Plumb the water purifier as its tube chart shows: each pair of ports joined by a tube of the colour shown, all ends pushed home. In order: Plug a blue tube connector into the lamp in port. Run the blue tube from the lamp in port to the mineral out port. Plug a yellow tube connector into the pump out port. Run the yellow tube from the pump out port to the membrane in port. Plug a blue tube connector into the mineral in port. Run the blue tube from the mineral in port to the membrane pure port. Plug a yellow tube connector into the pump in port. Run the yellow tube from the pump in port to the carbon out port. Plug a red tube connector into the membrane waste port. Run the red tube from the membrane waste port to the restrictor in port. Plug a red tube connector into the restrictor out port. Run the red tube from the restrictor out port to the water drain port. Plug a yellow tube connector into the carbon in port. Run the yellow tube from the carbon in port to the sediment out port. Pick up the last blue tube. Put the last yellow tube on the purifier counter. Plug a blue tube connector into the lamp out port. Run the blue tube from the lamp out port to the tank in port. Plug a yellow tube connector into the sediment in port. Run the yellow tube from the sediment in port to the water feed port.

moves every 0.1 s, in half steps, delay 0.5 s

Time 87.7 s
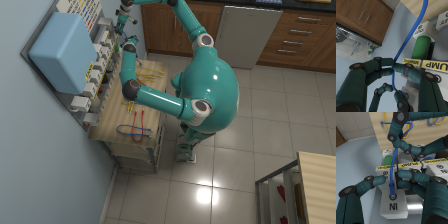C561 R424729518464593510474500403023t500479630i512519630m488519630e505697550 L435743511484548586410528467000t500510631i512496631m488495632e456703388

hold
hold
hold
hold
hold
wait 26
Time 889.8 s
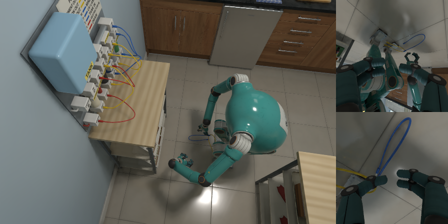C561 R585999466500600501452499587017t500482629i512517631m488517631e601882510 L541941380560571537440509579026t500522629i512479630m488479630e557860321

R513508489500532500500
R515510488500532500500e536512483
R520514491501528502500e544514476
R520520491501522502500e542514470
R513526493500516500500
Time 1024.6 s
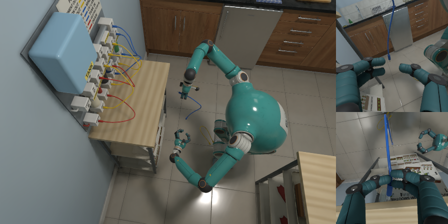C561 R525816456491600503476501403000t500490631i512505632m488505631e562766522 L529881416535514593584538462026t500522629i512479630m488479630e554844311

hold
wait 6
L501504508
L503508516501500497500
L504512524502500495500
L502514531502500495500
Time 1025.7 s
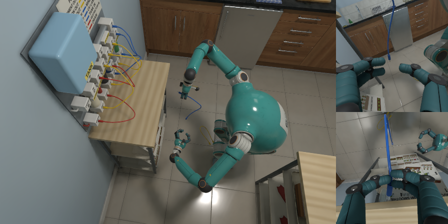C561 R525816456491600503476501403000t500490631i512505632m488505631e562766522 L529881416535514593584538462026t500522629i512479630m488479630e554844311

L503516537504500494500
L505516538504500492500t500499500
L508516540504500492500m500501500
L506514540504500492500
L506514540504500492500
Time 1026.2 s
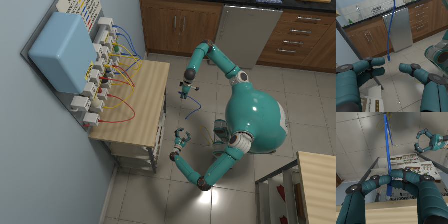C561 R525816456491600503476501403000t500490631i512505632m488505631e562766522 L530884421536512593585536462026t500522629i512479630m488479630e553847314

L506512542504500494500
L506510542502500495500
L505508543502502495500
L505506543502500495500
L507502544502500495500
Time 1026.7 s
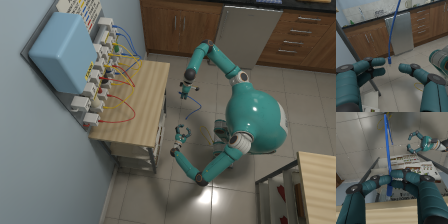C561 R525816456491600503476501403000t500490631i512505632m488505631e562766522 L531888432537505593588531463025t500521629i512479630m488480630e552855323

L511500543
L514500540501500497500
L514500533
L513500530
L510500522
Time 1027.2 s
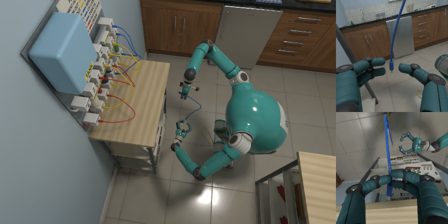C561 R525816456491600503476501403000t500490631i512505632m488505631e562766522 L533890444538501593589527464025t500521629i512479630m488480630e550860333

L507500514
hold
hold
L500500500
hold
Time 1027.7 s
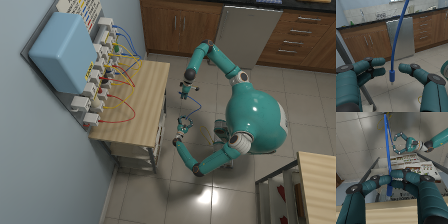C561 R525816456491600503476501403000t500490631i512505632m488505631e562766522 L537890453538500593589526464025t500521629i512479630m488480630e549862338

hold
hold
hold
hold
hold
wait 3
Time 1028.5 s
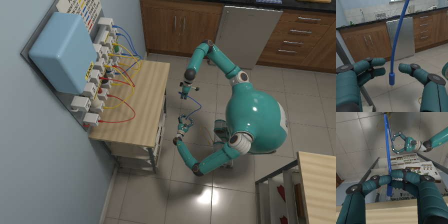C561 R525816456491600503476501403000t500490631i512505632m488505631e562766522 L537889453538500593589526464025t500521629i512479630m488480630e549862338

hold
hold
hold
hold
hold
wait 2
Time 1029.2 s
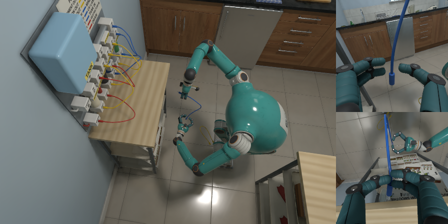C561 R525816456491600503476501403000t500490631i512505632m488505631e562766522 L537890453538500593589526464025t500521629i512479630m488480630e549862338

hold
hold
hold
hold
hold
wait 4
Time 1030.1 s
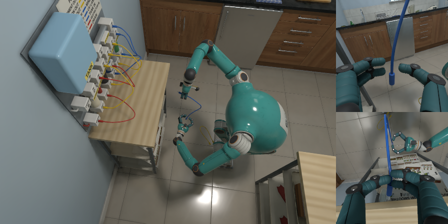C561 R525816456491600503476501403000t500490631i512505632m488505631e562766522 L537890453538500593589526464025t500521629i512479630m488480630e549862338

hold
hold
hold
hold
hold
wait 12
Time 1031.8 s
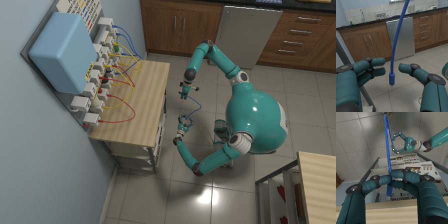C561 R525816456491600503476501403000t500490631i512505632m488505631e562766522 L537890453538500593589526464025t500521629i512479630m488480630e549862338

hold
hold
hold
hold
hold
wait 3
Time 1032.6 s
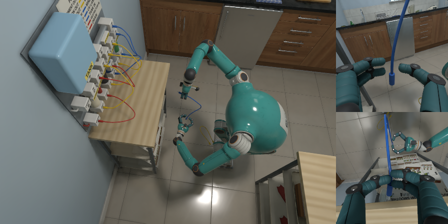C561 R525816456491600503476501403000t500490631i512505632m488505631e562766522 L537890453538500593589526464025t500521629i512479630m488480630e549862338

hold
hold
hold
hold
hold
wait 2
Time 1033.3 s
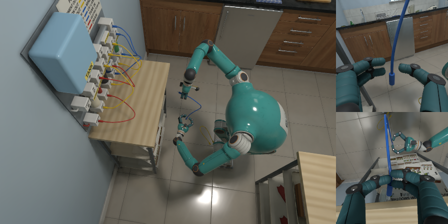C561 R525816456491600503476501403000t500490631i512505632m488505631e562766522 L537890453538500593589526464025t500521629i512479630m488480630e549862338

hold
hold
hold
hold
hold
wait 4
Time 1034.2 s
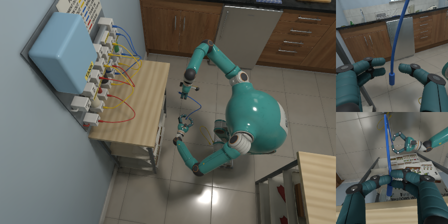C561 R525816456491600503476501403000t500490631i512505632m488505631e562766522 L537890453538500593589526464025t500521629i512479630m488480630e549862338

hold
hold
hold
hold
hold
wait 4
